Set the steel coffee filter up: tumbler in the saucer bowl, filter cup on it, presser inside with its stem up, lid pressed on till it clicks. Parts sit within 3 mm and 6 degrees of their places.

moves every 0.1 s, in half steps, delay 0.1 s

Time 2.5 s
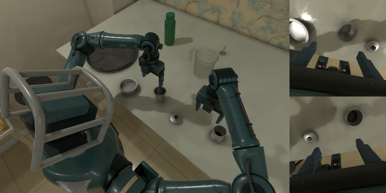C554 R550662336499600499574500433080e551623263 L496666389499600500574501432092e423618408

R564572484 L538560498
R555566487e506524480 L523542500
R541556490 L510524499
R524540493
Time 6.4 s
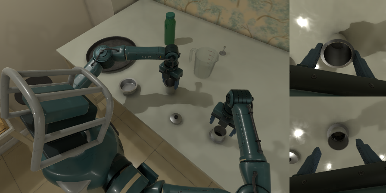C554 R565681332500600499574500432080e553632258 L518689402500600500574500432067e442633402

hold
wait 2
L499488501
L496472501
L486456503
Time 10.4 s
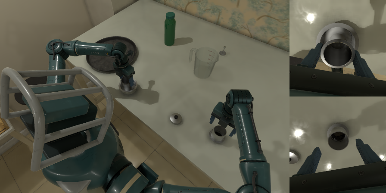C554 R565681332500600499574500432080e553632258 L459687410500600500574500432067e384632419

L500506503
L500506500
hold
L500502500500500500517
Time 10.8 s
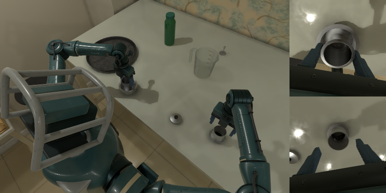C554 R565681332500600499574500432080e553632258 L459688411500600500574500432067e384633419

hold
hold
hold
hold
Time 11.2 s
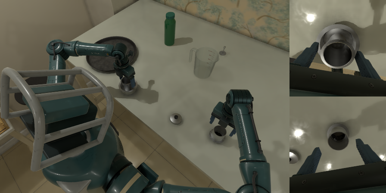C554 R565681332500600499574500432080e553632258 L459689411500600500574500432084e384633419

hold
R500516500 L499488501
R503532500 L499476501
R503544500 L500468500
R501552501 L501458499500500500526
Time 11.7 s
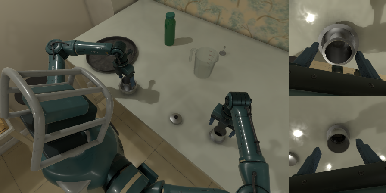C554 R565685332500600499574500433080e554634258 L459686411500600500574500432084e384632419

R500544500 L501444501
R499530499501500499466 L497434503
R499516499 L492426506e496470490
L489428506e494468489
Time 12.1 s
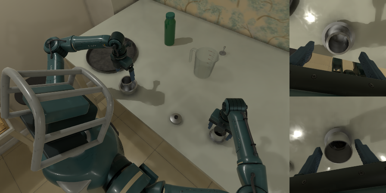C554 R565694332500600500574500433070e554637258 L459673411500600500574500432107e384628418

L489440506
L493460504
L497480503
L499494501
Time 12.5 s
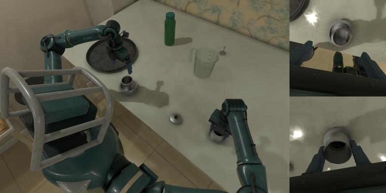C554 R565694332500600500574500432054e554637257 L456661412500600500574500432110e383623416

hold
hold
R501486499 L500500500
R501472499
R499460501
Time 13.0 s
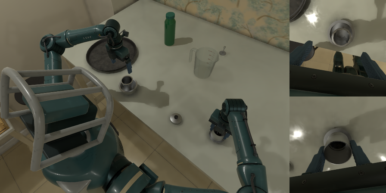C554 R566694332500600500574500433054e554637257 L456661412500600500574500432110e383623416

R494454506499500501500e496478507
R487450510e496474513
R480450514
R479462519
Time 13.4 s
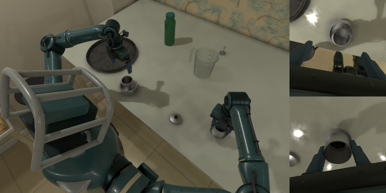C554 R564684333500600499574500432054e554633259 L456661412500600500574500432110e383623416

R482476516
R490488510
hold
R500500500
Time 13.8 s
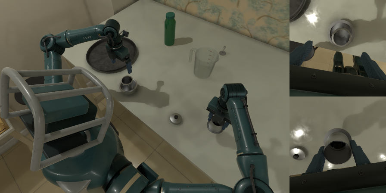C554 R561678336500600499574500433054e553630262 L456661412500600500574500432110e383623416

hold
hold
B500499504
B500497512
B501495521
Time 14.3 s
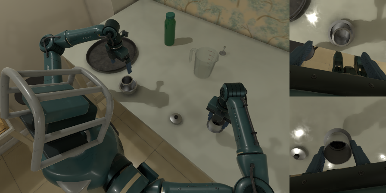C554 R561678336500600499574500433054e553630262 L456661412500600500574500433110e383623416

B501494529
B501492537
B501490545
B502489552
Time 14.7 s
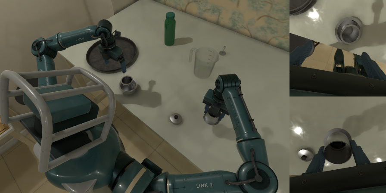C554 R559678348500600499580500441054e558630271 L447661413500600500580500441110e375623410

B502488557
B502486563
B502485570
B502485573
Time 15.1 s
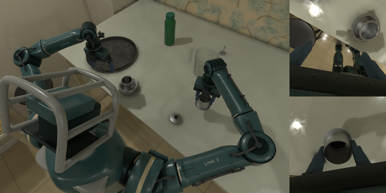C554 R552678368500600499590500456054e565630292 L430661411500600500590500456110e361623396

B503484576
B503483579
B503482580
B503482582
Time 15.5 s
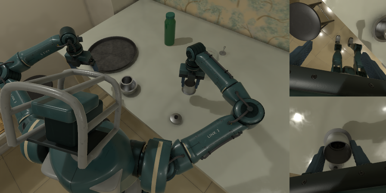C554 R540678388500600499597500476054e569630320 L412661406500600500597500476110e346623374

B503483580
B503483580
B503483579
B503483576
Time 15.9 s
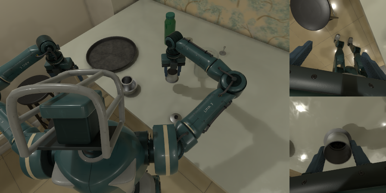C554 R518678412500600499600500503054e565630350 L390661393500600500600500503110e336623348

B502484571
B502486567
B502487562
B502488556
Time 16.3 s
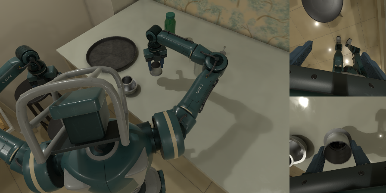C554 R497678425500600499597500525054e556630375 L376661379500600500597500525110e333623323

B502489550
B501491542
B501492535
B501494526
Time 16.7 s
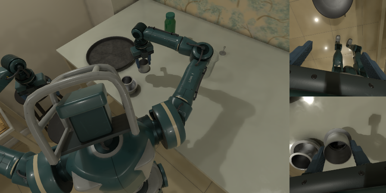C554 R482678431501600499592500538054e547630391 L369661369500600500592500538110e334623305

B501496518
B500498509
hold
hold
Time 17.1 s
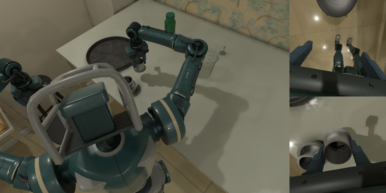C554 R477678433501600499590500543054e543630397 L366661365500600500591500542110e335623299

hold
hold
R493482491
R481464477
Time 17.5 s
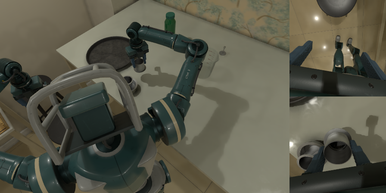C554 R477678432500600499591500542054e543630397 L367661365500600500591500542110e335623299

R462460454
R448468436
R443480429
R442490431e468476504
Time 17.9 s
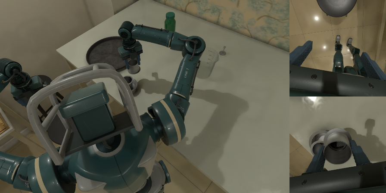C554 R468670421501600500591500542054e539627398 L367661365500600500591500542110e335623299

R455504445
R470514462
R484520481
R495518496
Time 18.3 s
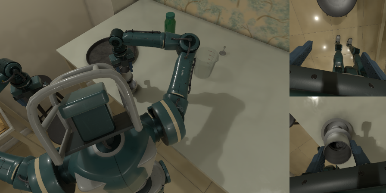C554 R460671411501600500591500542054e533623399 L366661365500600500591500542110e335623299

R500514500
R500510500
R500506500
R500502500
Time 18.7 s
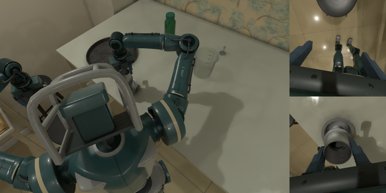C554 R459674410500600499591500542054e533625399 L367661365500600500591500542110e335623299

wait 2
R500500500
R500502500
R500508500
R500510500
R500510500
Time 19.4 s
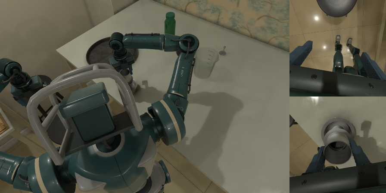C554 R459675410500600499591500542054e533625400 L367661365500600500591500542110e335623299

R501510498
hold
R500502500
hold
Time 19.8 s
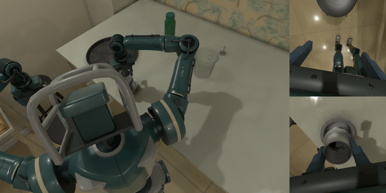C554 R459677410500600500591500542054e533626400 L367661365500600500591500542110e335623299

hold
R500502500500500500516
hold
hold
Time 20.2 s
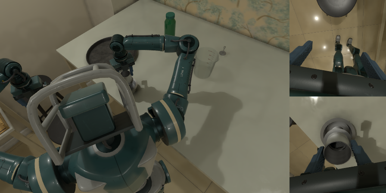C554 R459677410500600500591500542062e533626400 L367661365500600500591500542110e335623299

hold
hold
hold
R500488500
R500474500
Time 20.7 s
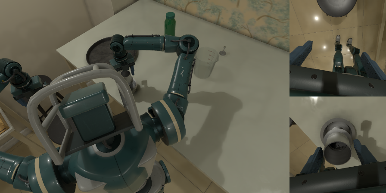C554 R459677410500600499591500542070e533626400 L367661365500600500591500542110e335623299

R500460500
R504452502
R524444510502502501500e517478485
R549444518504504500466
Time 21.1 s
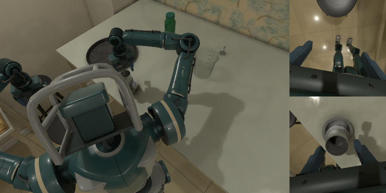C554 R460668411500600500591500542070e533623399 L366661365500600500591500542110e335623299

R576454527506506500500
R591468535508508501500
R597480538508508501500
R597486538509508499500
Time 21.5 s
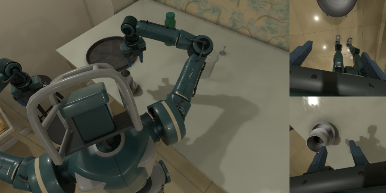C554 R477659417499600505593499538046e545623394 L367661365500600500591500542110e335623299

R600490536511510500500e565524462
R601492537511510500500
R602494535511510500500
R601494537511512500500
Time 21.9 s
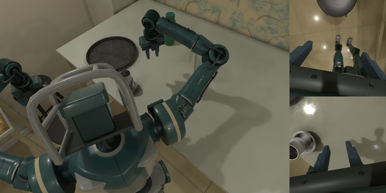C554 R499657425499599512595497531036e559629386 L367661365500600500591500542110e335623299

R599494538513512501500
R599494538513512501500
R599496538513514501500
R601496539513514501500
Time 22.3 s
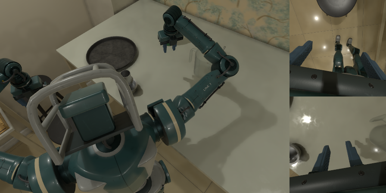C554 R521655433499598521598496522036e569637378 L367661365500600500591500542110e335623299

R599496538514512502500
R598494536515512500500
R600494536513514499500
R601494539513514501500
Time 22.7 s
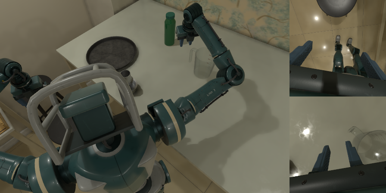C554 R543654441501595531599495512036e575644372 L367661365500600500591500542110e335623299

R600496541514512502500
R600498541514512502500
R603498540513512501500
R601498537513512499500
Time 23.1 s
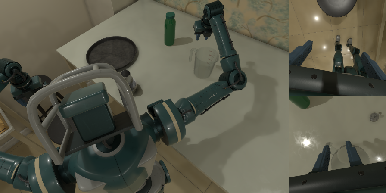C554 R563654449502592539600496503036e577647368 L367661365500600500591500542110e335623299

R601502539513512499500
R599508538513512501500
R595518537513510501500
R591530535511510500500
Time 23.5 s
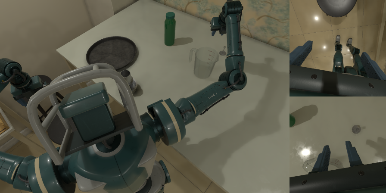C554 R588655458505588547600498493036e577647368 L367661365500600500591500542110e335623299

R580548533511510500500
R568566528511510500500
R549580518509508499500
R528582511508506501500
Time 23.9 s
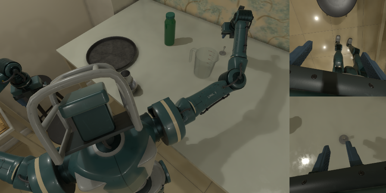C554 R605667464509585553599499486036e577647369 L367661365500600500591500542110e335623299

R513570505506504500500
R506552502504504500500
R501528503502502501500
hold
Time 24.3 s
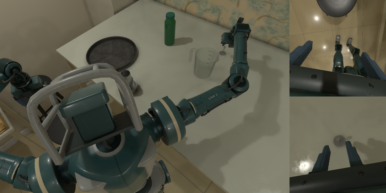C554 R608681465510582556598499482036e579651364 L367661365500600500591500542110e335623299

hold
R498500499
hold
R501502503
R501512513
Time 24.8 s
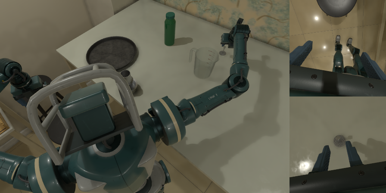C554 R607681465510582556598500483036e579651364 L367661365500600500591500542110e335623299

R503526525
R504538532
R506544533
R506540526
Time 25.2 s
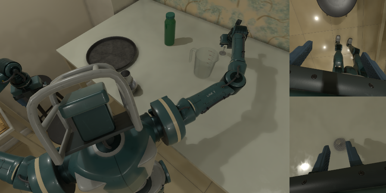C554 R608686470510583556598500483036e577650369 L367661365500600500591500542110e335623299

R503530519
R500516511
hold
hold
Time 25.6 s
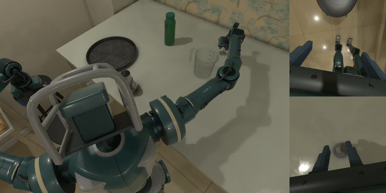C554 R609693474510583556598500483036e573649375 L367661365500600500591500542110e335623299

R503500499500500500470
hold
R500500500
hold
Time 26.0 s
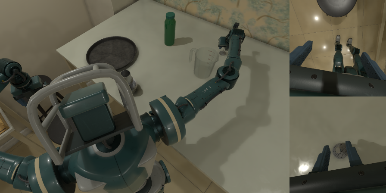C554 R609693474510582556598500483036e573649375 L367661365500600500591500542110e335623299

hold
hold
hold
hold
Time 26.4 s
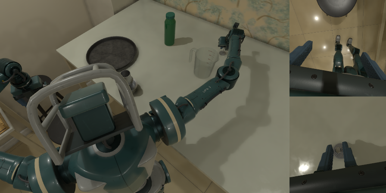C554 R609693474510582556598500483017e573649375 L367661365500600500591500542110e335623299

hold
hold
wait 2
R500488500
R499472502
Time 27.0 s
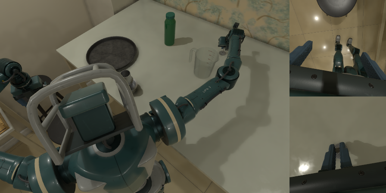C554 R609693474510582556598500483011e573649375 L367661365500600500591500542110e335623299

R495448502500496500500
R490430503500492500500
R486412503500490500500
R477402504500488500500
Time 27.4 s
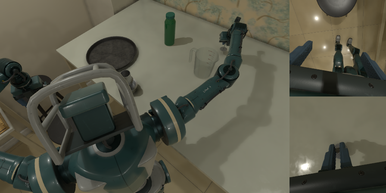C554 R608683474508583556599500486011e572647376 L367661365500600500591500542110e335623299

R457406504500486500500
R436418502501484498500
R419444502501482498500
R407470501500482500500
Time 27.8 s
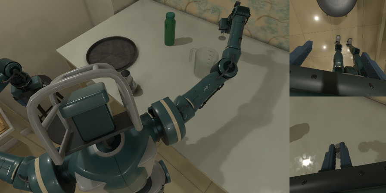C554 R599663475502582557600500496011e570642378 L366661365500600500591500542110e335623299

R397494499499480502500
R391508497499478502500
R388512493499476502500
R390512489499476502500
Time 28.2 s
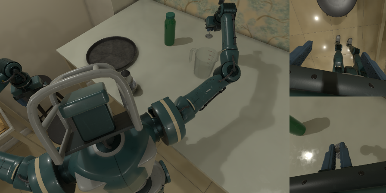C554 R577659475494582556599499511011e572644375 L367661365500600500591500542110e335623299

R389512485499476502500e504500491
R392510484499476502500
R393510482499476502500
R392512479500476500500
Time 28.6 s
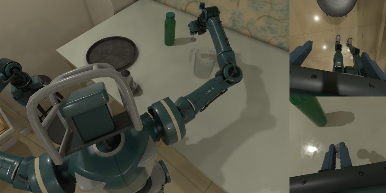C554 R553661472484582555596499528011e574645373 L367661365500600500591500542110e335623299

R391508477500474500500
R392508473499476502500
R395510470499476502500
R398512469499476502500
